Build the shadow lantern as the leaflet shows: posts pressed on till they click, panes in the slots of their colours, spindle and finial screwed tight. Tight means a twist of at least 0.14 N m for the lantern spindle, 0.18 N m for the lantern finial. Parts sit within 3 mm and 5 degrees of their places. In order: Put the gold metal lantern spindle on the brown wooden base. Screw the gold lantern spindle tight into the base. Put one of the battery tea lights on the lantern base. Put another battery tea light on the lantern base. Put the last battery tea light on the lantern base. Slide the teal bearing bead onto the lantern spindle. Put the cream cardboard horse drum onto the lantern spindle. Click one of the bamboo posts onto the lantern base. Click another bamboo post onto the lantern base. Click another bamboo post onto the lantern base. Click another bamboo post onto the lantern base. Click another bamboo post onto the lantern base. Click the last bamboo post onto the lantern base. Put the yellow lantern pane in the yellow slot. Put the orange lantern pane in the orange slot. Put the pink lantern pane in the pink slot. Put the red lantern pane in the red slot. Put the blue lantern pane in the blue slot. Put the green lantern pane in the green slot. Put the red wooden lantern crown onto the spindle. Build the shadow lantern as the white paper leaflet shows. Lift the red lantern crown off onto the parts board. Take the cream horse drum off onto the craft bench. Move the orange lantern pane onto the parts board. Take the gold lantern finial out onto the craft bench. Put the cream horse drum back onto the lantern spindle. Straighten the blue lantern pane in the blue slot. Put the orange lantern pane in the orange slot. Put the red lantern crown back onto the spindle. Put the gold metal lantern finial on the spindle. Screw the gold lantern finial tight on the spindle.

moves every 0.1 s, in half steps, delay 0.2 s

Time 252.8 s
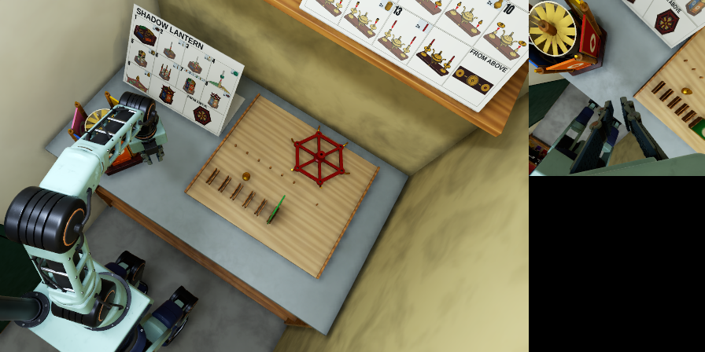C569 R461772356499600500594501534019e438660283

R629510463500538497500
R628510464499538498500
R631510462499540498500
R628508462500538497500
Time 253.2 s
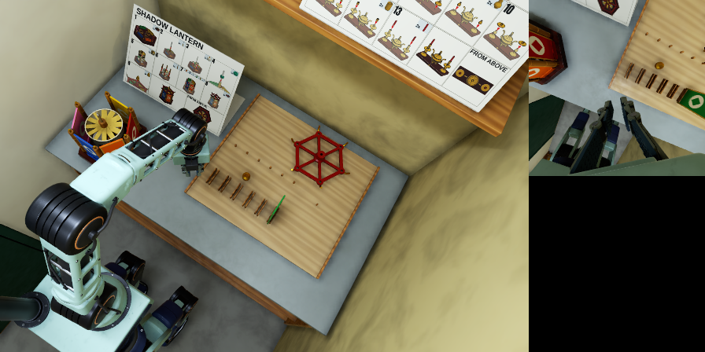C569 R490774347499600500600501506019e447663286

R628508462500538497500
R632510463500538497500
R635510464502538499500e564540529
R629508463502538499500
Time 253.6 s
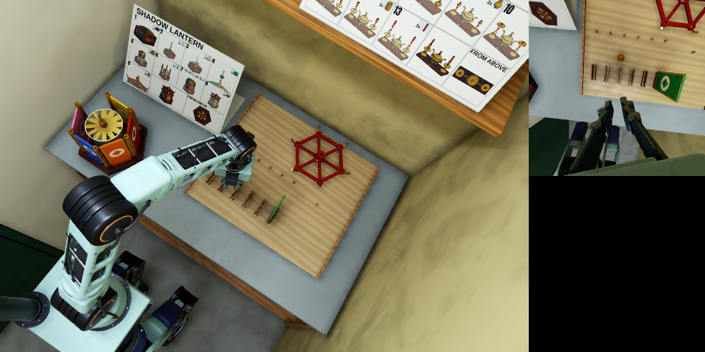C569 R519776339499600500597501476019e460669291

R616510466499534498500
R584520475499526498500
R543530489500514497500
R515520495
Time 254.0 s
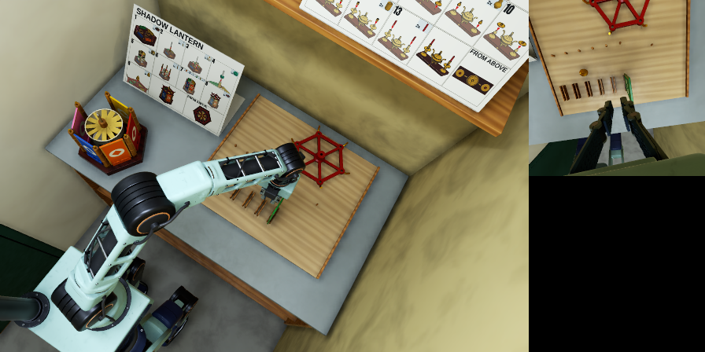C569 R546778331498600499587501451019e474679296

R503506500
hold
hold
hold
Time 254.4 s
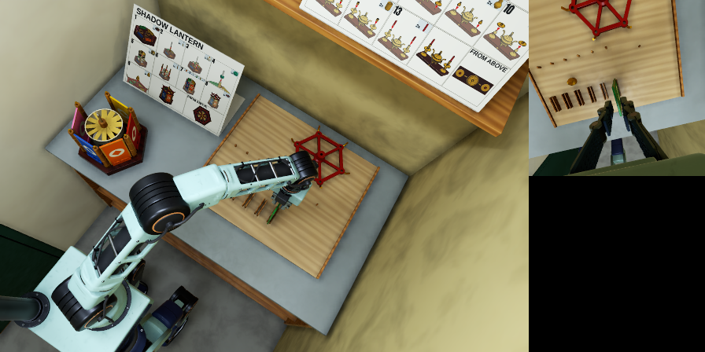C569 R550782330500600500585500447019e475680297

hold
hold
R499520498
R500540497
R500548497
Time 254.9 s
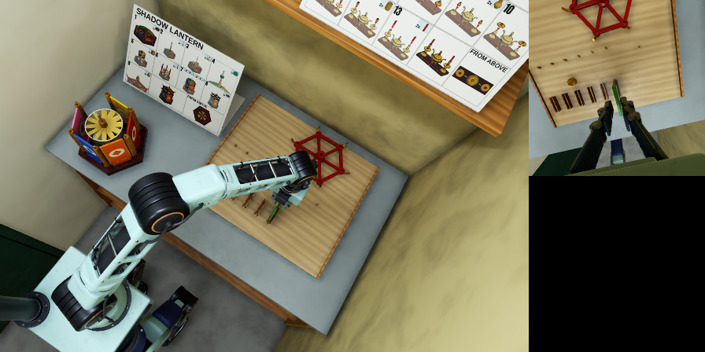C569 R550782330500600500585500447019e475680297

R500542500
R498524501
hold
R500500500
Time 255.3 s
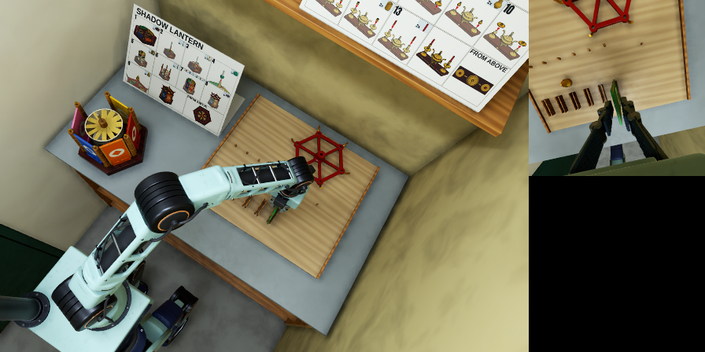C569 R549792330500600500585500447019e478683298

R500500500502500499481
hold
hold
hold
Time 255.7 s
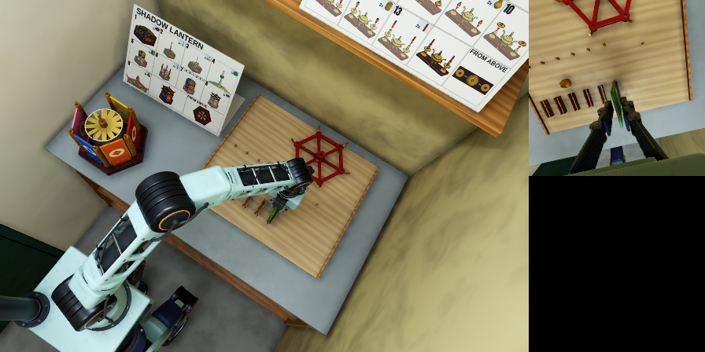C569 R549792330500600500585500447015e477683298

hold
hold
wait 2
R500466500
R500428500
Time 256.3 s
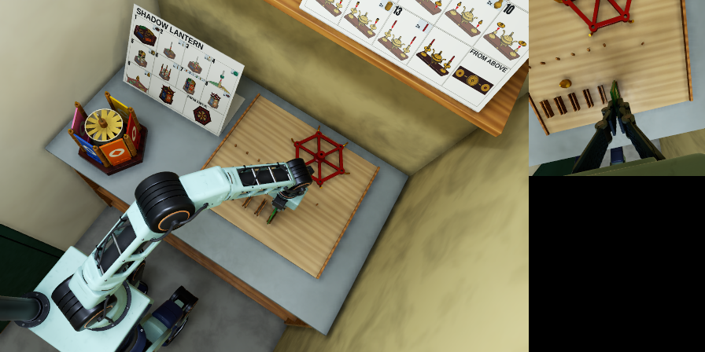C569 R549792330500600500585500447004e477683298

R500394500
R497382503
R487384509498502501500
R471398515498504501500
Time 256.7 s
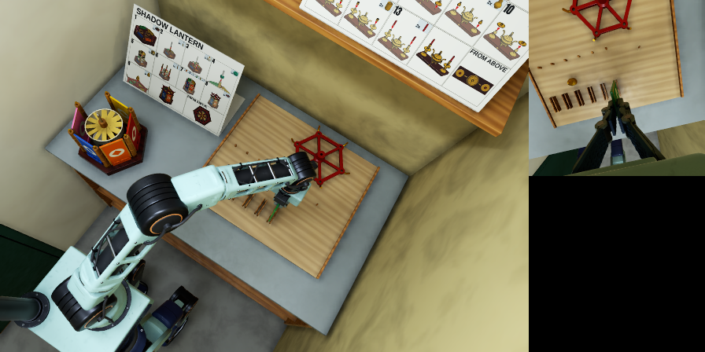C569 R549775330501600501585500447004e472677294

R451414526498504501500
R435434535498506501500
R414454547500508503500
R399470555501510502500
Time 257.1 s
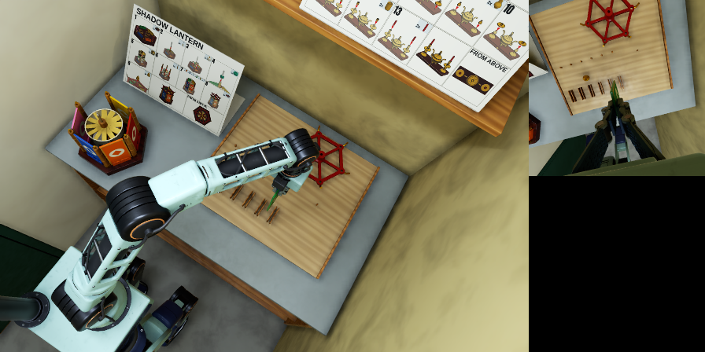C569 R541753334501600500584499445004e464671291

R391478557500512500500
R389482558498512501500
R385484562500512503500
R385486562500512503500
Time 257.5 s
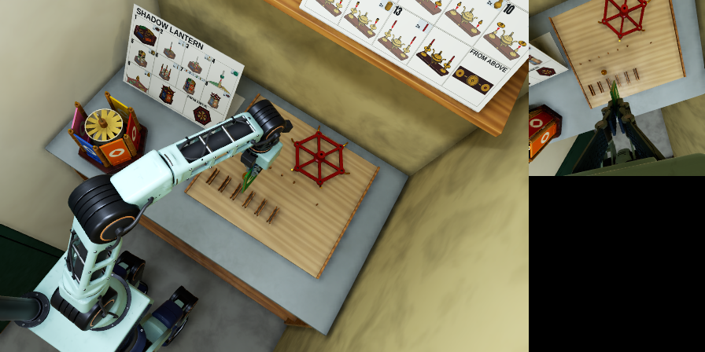C569 R519747346501600501579500438004e451665289

R382484562500512503500
R383484563500512500500
R385484562500512500500
R386486561501512502500
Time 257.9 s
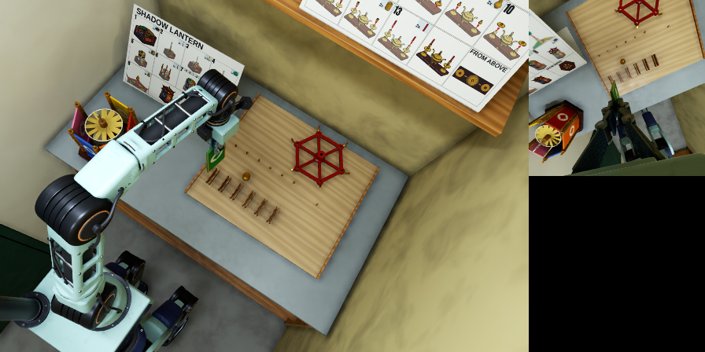C569 R493743360500600500573500431004e442663288

R385486562501512502500
R385486562501510502500
R383484563501510502500
R385484562500512500500e467514539
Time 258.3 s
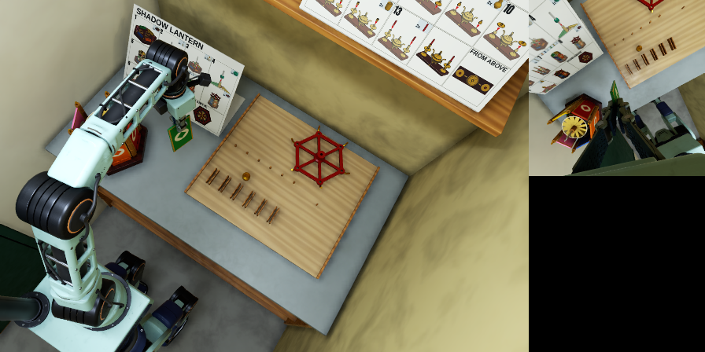C569 R467740373500600500566500425004e435663292

R386486561500512500500e464520544
R385486562501512502500e467524547
R383484563501512502500e466530553
R385484562501512502500e463536558
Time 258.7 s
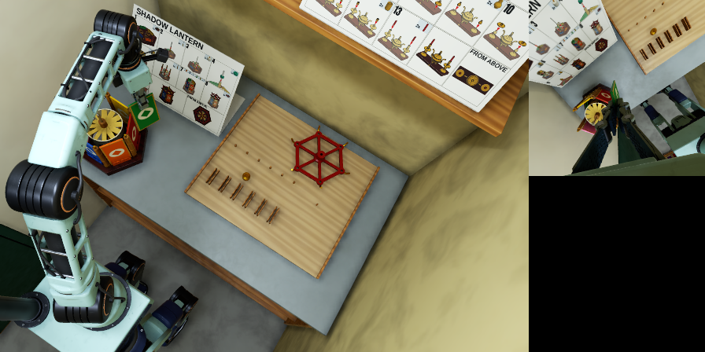C569 R441737387501600500559500419004e428668301

R387486562501512502500
R387488562501510502500
R398496556501510502500
R413508549501508502500
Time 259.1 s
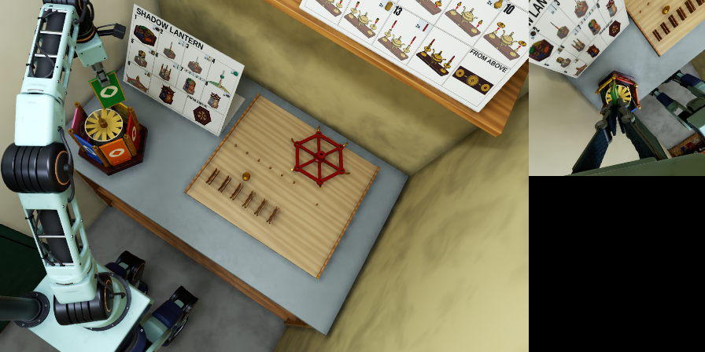C569 R415733400500600500551500414004e419679316

R444528530501506502500
R475546516
R494548505
R500544503
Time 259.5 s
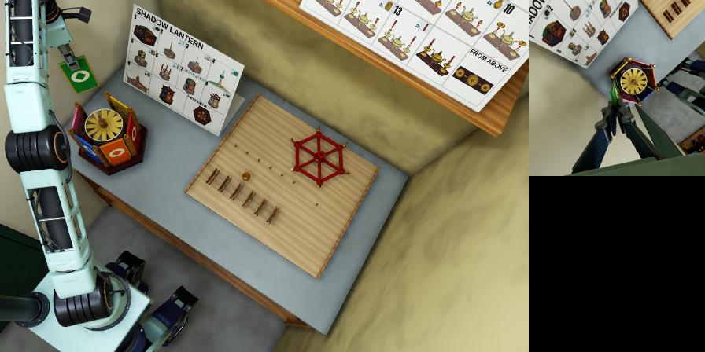C569 R399737409500600500546500411004e413689324

R500528500
hold
hold
hold
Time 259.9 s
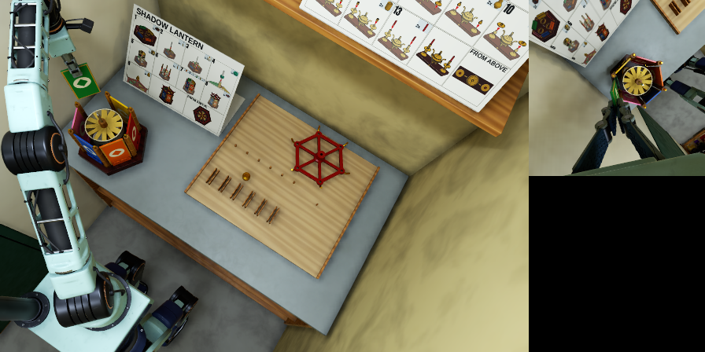C569 R398745409499600501546501411004e413687323

hold
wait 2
R503520500
R506546500
R503576500
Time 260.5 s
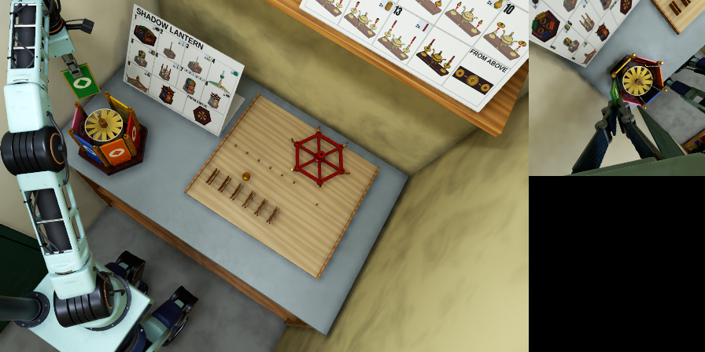C569 R399745409499600501546501411004e413686323

R500598500
R500612500
R500612500
R500590500
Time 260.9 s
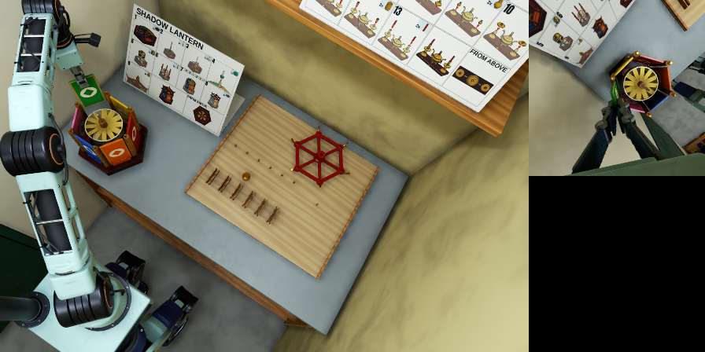C569 R399763409499600501546501411004e412687323

R499562498
R500530497
hold
R501500502
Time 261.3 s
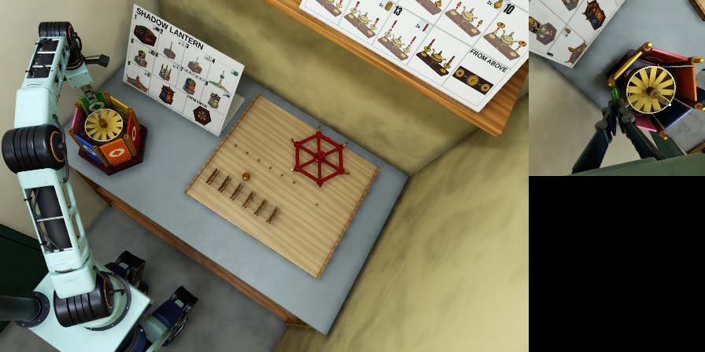C569 R399781409499600501546501411004e412689325

hold
R500500500
hold
hold
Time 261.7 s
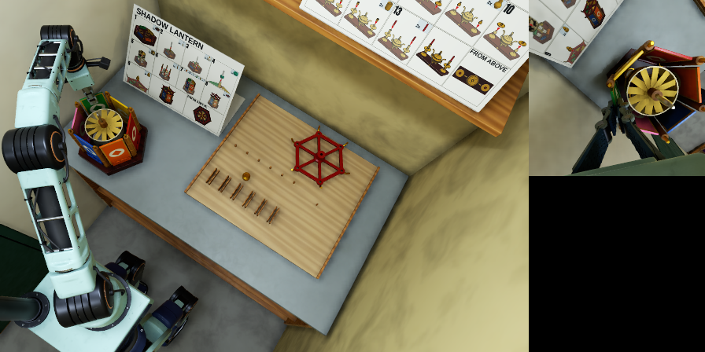C569 R399782410499600501546501411004e412689325

hold
hold
R500504500500502500500
R500508500
R500510500
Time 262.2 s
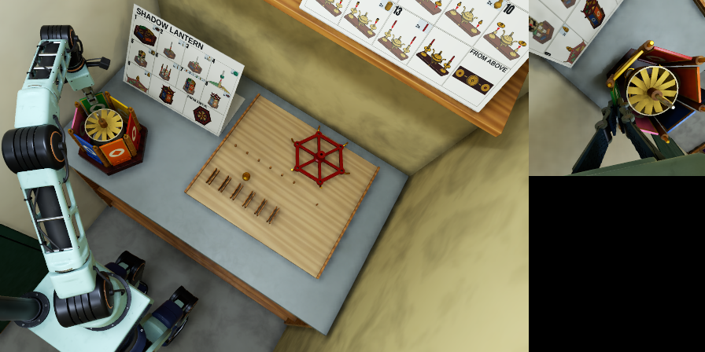C569 R399782409499600501546501411004e412689325

R500510500
R500510500
R500510500
R500510500
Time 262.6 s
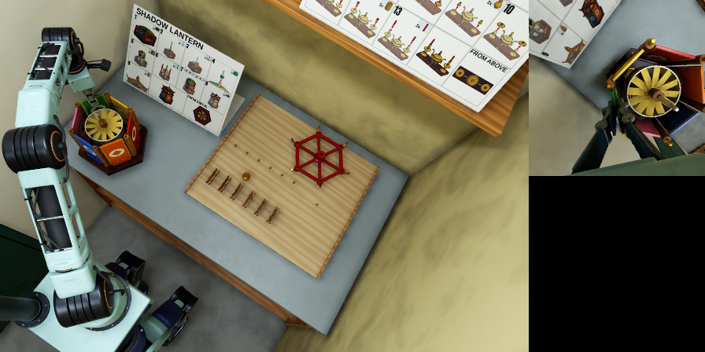C569 R399784409499600501546501411004e412690325

R500510500
R500508500
R500508500
R500510500
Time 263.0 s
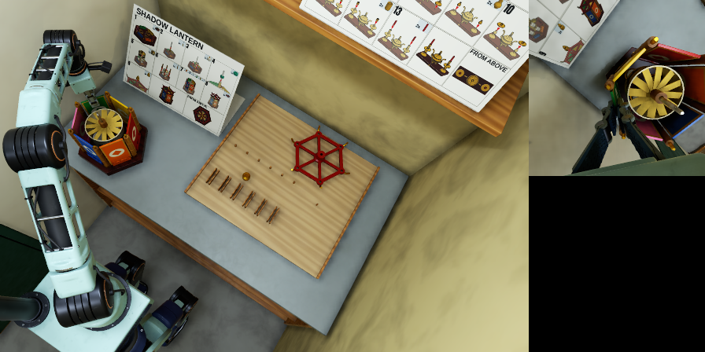C569 R399786409499600501546501411004e411690326

R500510500
hold
hold
R500500500
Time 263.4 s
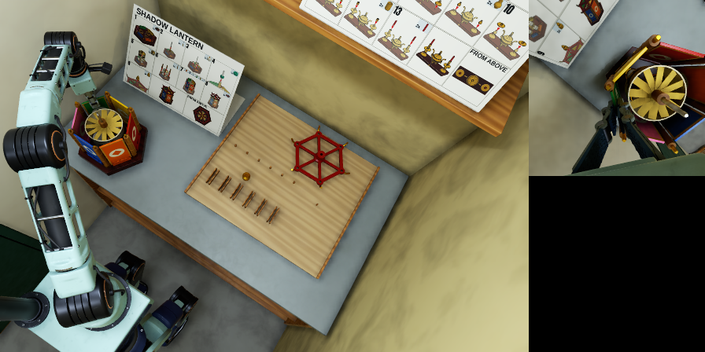C569 R399787409499600501546501411004e411691326

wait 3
R500500500500500500514
R500500500500500500503
R500500500500500500508
hold
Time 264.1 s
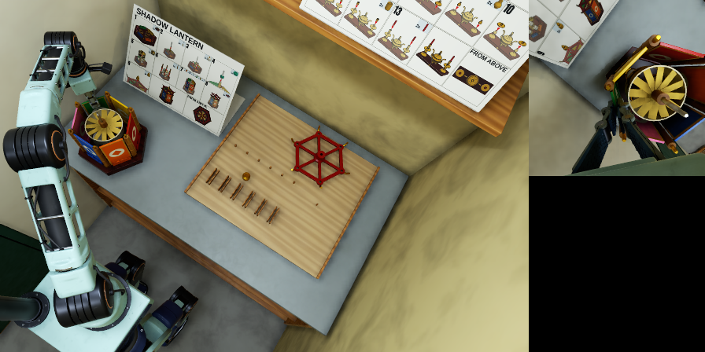C569 R399787409499600501546501411008e411691326

hold
hold
hold
hold
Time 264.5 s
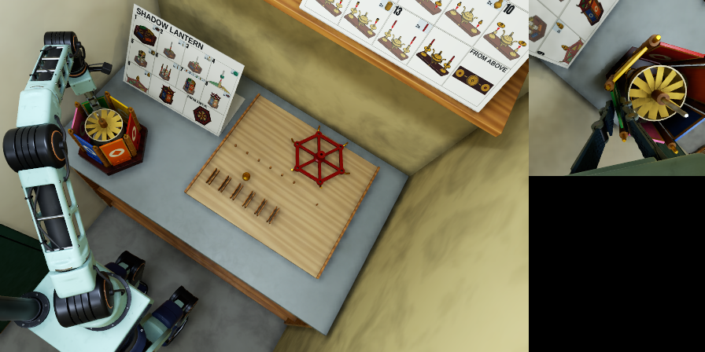C569 R399787409499600501546501411014e411691326

hold
R500468500
R502434499
R514414498
R531416497500500497532
R559438495502500496500
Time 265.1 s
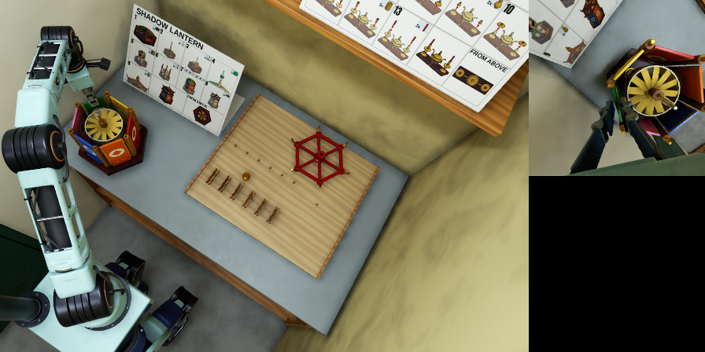C569 R399778409499600501546501411014e412687323

R582468488503500495500
R606500485502500493500
R620522484503500492500
R629532484505500490500
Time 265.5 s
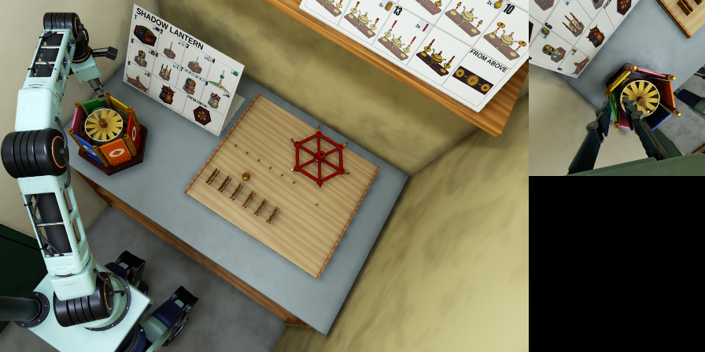C569 R414767407503600504546502411041e418681318

R629530482505500490500
R628530483502500490500
R626530484502500490500
R628530483505500490500
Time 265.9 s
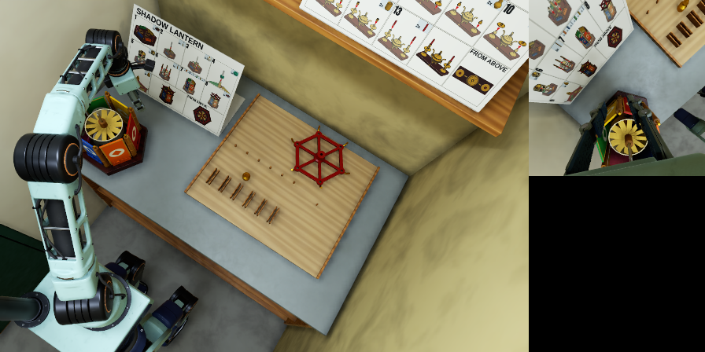C569 R443773404510599507546501411046e427678316

R628530483505500490500
R630530483505500490500
R630532483505500490500
R628530483505500490500
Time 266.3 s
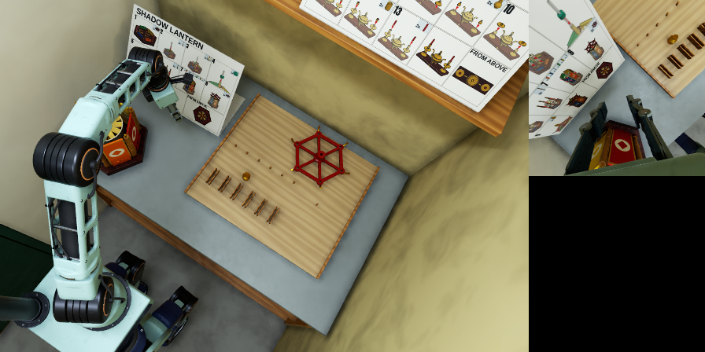C569 R472780400516598510546501411046e436679317

R628532483504500489500
R628532483505500490500
R629530484507500489500
R629530484507500489500
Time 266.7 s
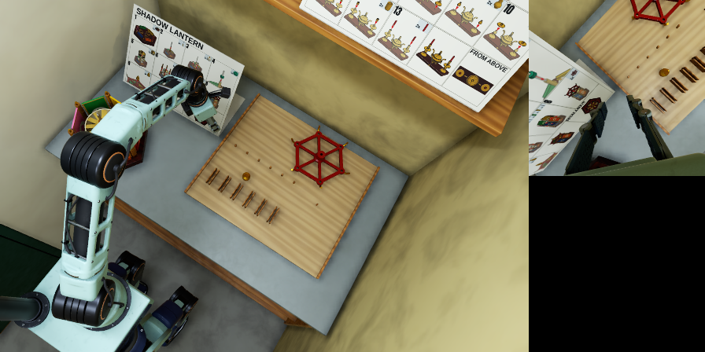C569 R501787397523596512546500411046e448683319

R630532483505498490500
R633532483505498490500
R630530483507500489500
R629532484507500489500
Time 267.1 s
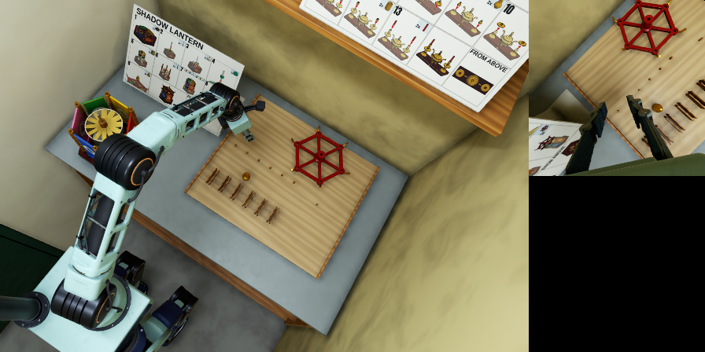C569 R530794393530594516547500412046e462691320

R632532485505500488500
R632532485507500489500
R629532484507500489500
R627530486507500489500
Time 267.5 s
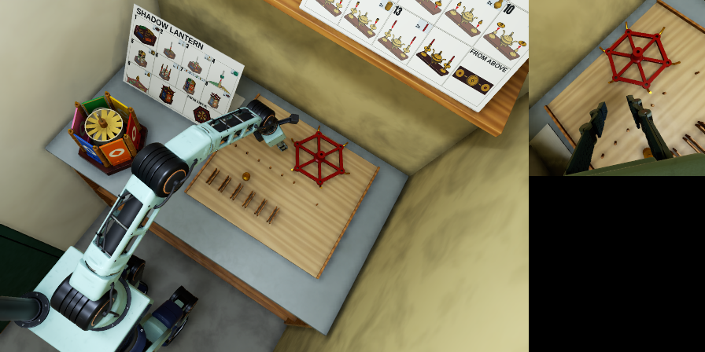C569 R559801389537591519547500412046e477704320

R617528489505500490500
R594522490503500492500
R564516495503498495500
R530506501
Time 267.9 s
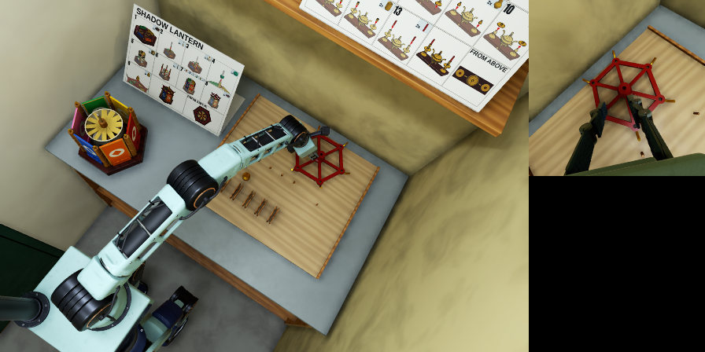C569 R586808386542588522546500411046e492724317

R507502502503500497500
hold
hold
R501500502
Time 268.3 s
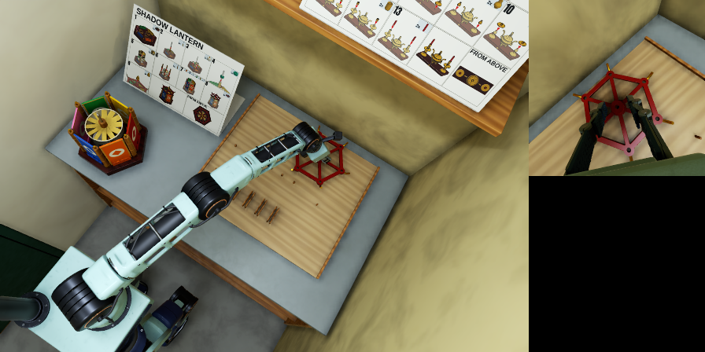C569 R592809385544587524547500412046e494727316

hold
hold
R500518500500502500500
R498536501
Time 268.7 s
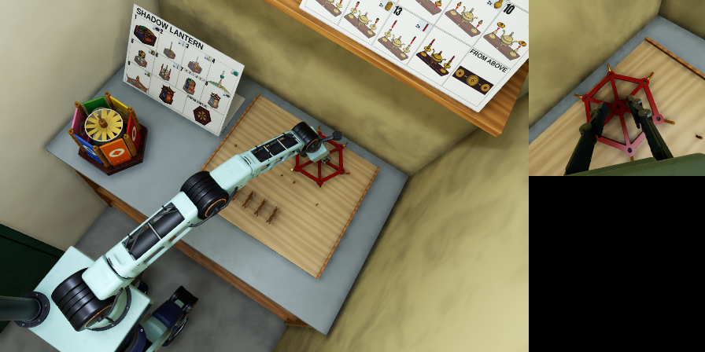C569 R592809385544587524547500412046e494728316

R500542503
R500534500
R500522500
hold
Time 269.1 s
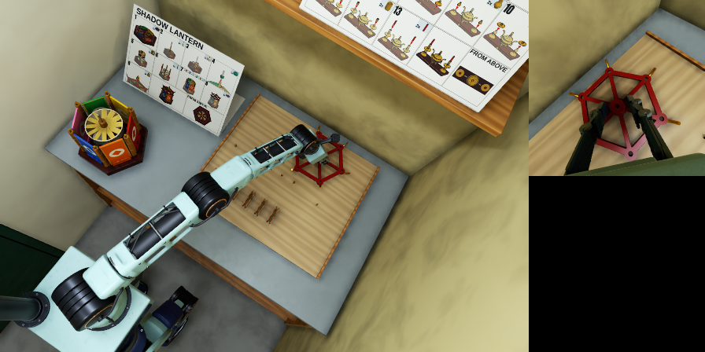C569 R592816386544587523546500411046e495733317

hold
R499500498500500500460
R500500500500500500460
R500500500500500500460
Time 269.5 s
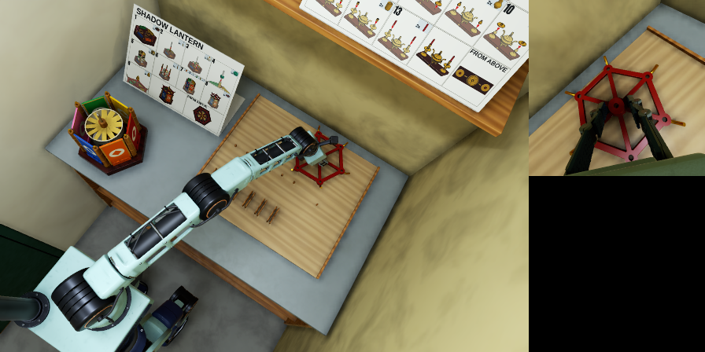C569 R592818386544587523546500411046e495733317

R500502500500500500464
hold
hold
hold
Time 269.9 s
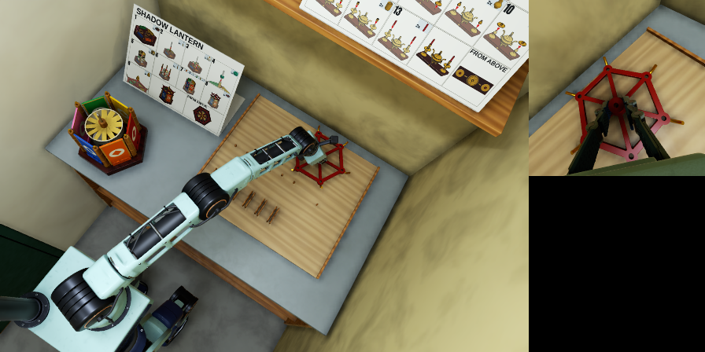C569 R592817386544586524546500411029e494733317

hold
R499472498
R494438500
R476408502
R452410502498502501500
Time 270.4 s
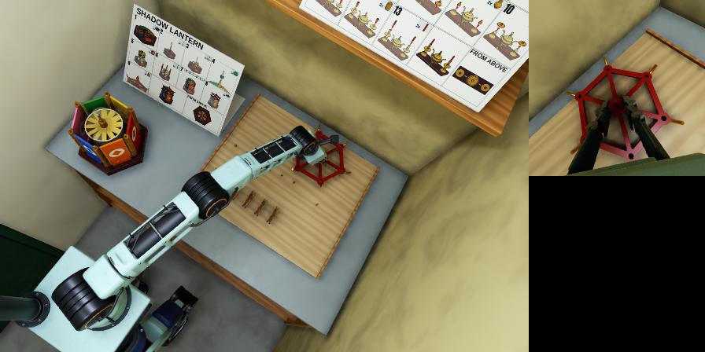C569 R591811386545586524546500411028e493727316

R426422503
R403442501
R384456502
R378466502
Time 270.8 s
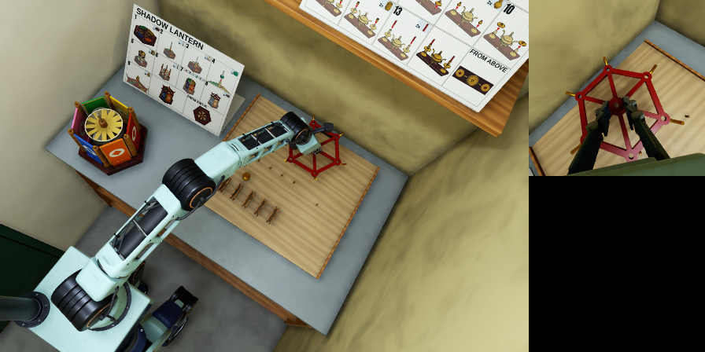C569 R576794386545586524546501411028e481704316

R374470503497502500500
R369470504
R366468504
R368468503
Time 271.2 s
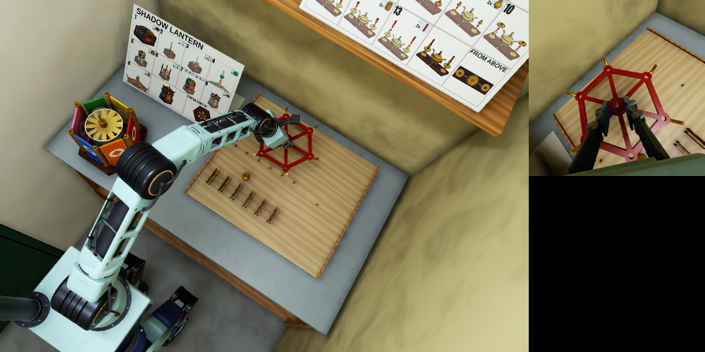C569 R548787387545586523546500411028e460686316

R369470504498502501500
R370470506
R370470506
R375470505
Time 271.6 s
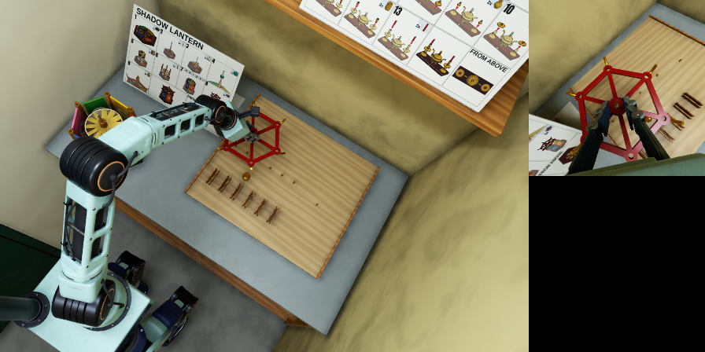C569 R518780388545586523545500411028e440675312

R372470504
R368468505
R368468505
R369468507497502500500
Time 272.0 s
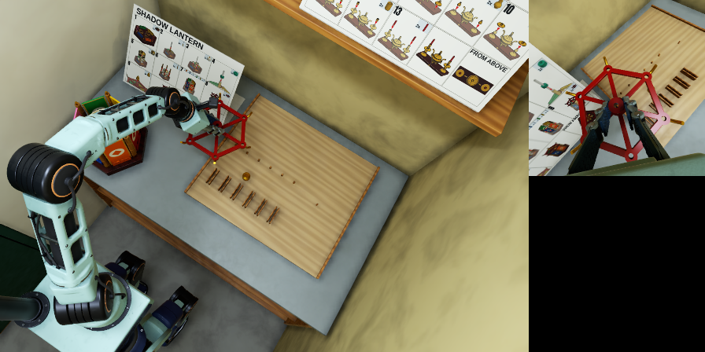C569 R490773388545586523545500411028e424669304

R370468506
R369468507500502500500
R369468507
R369468507
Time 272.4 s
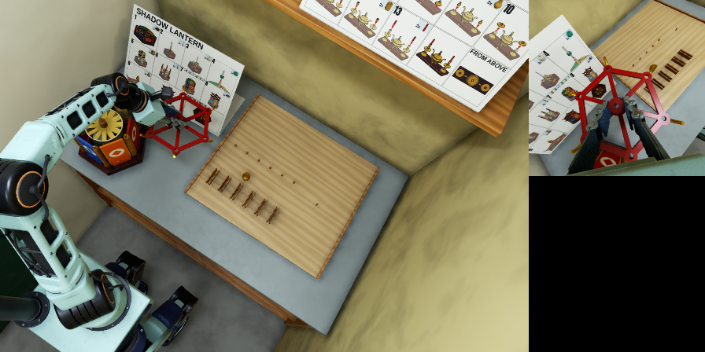C569 R461766389545586522544500410028e412667296

R372470507
R373470506
R370470506
R372472504500502500500
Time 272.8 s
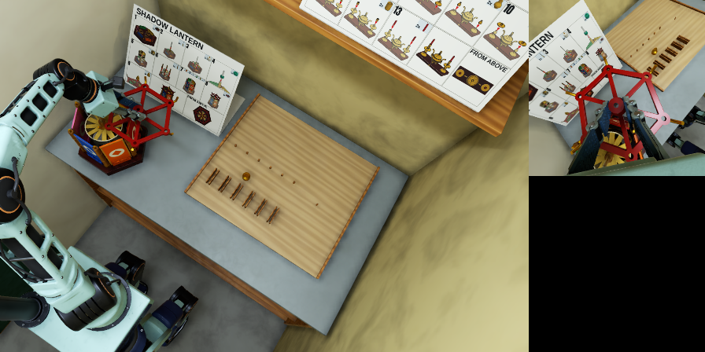C569 R432759390545586522544500410028e405667293

R393488505
R419508504
R457528502
R487538500
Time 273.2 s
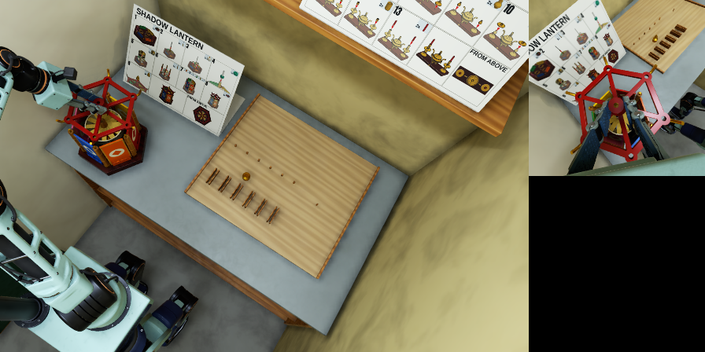C569 R409757390546586521543500410028e396670294

R501526502
R503508500
hold
hold
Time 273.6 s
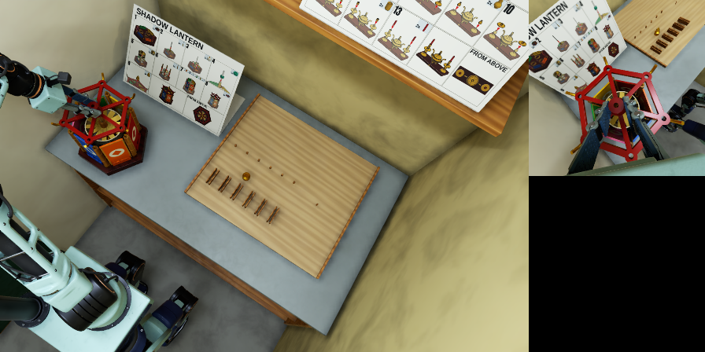C569 R407762390545587522543500410028e395672295

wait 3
R500502500
R500506503
R500510503500498500500
R500510500
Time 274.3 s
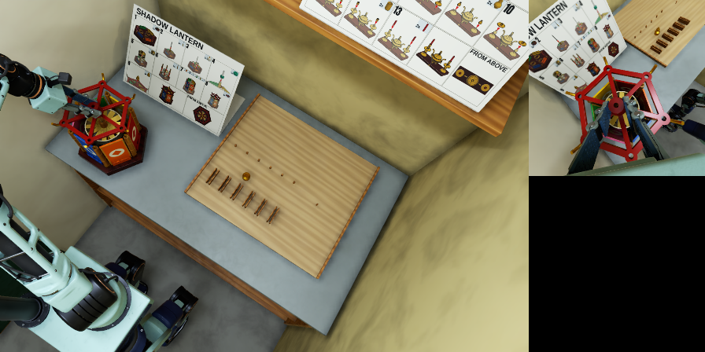C569 R407762390545587522543500410028e394672295

R500510497
R500510500
R498510501
R500510500
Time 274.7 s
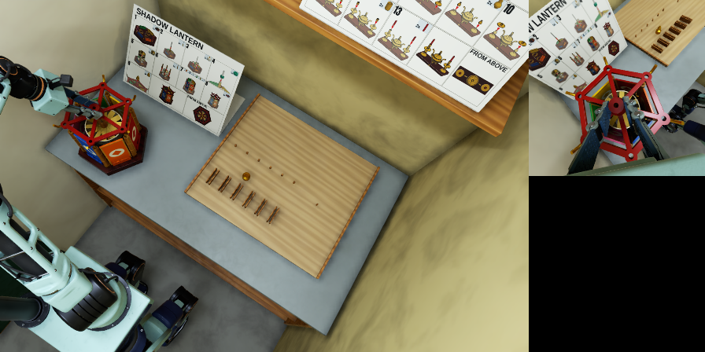C569 R407765390545587522544500410028e394672296

R500510500
R500510500
R500510500
R502510499
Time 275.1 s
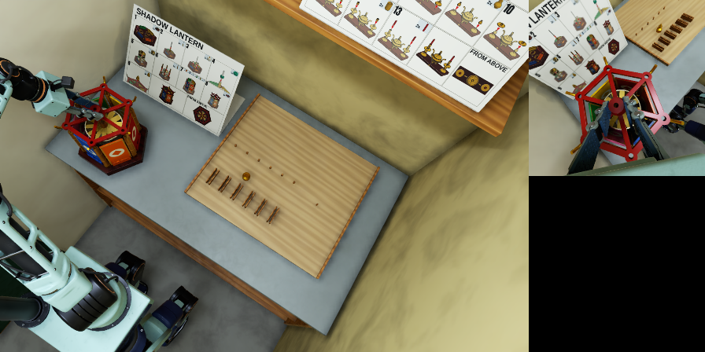C569 R407767391545587522544500410028e393673296

R502510499
R500510500
R500510500
R500510500
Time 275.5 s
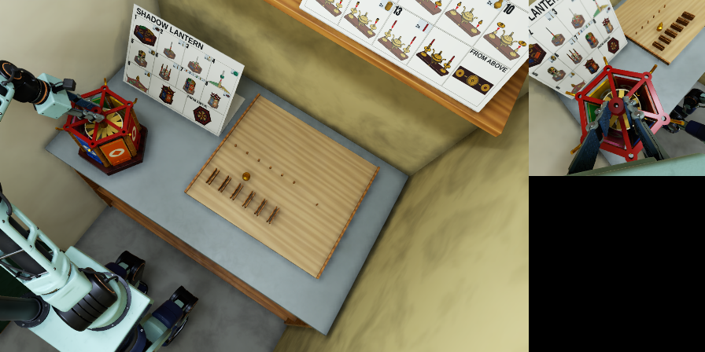C569 R407769391545587522544500410028e393673297

R500510500
R500510500
R500510500
R500510500
